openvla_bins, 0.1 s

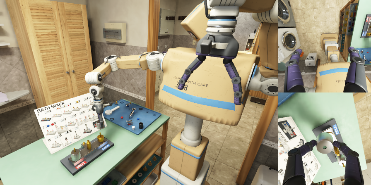R -249 198 994, -1 91 40, 38 38 -84, 46, tips 0 -31 146, 0 31 147. L 184 -2 416, -2 92 39, -78 -26 57, 126, tips 0 75 146, 0 -74 147. Base. Camera 759, 1 -91 -40

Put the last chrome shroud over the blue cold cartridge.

127 134 125 128 129 128 63 128 128 128 128 128 128 128 128 128 128 128 128 255 128 128 128 128 128 128 128 128 128
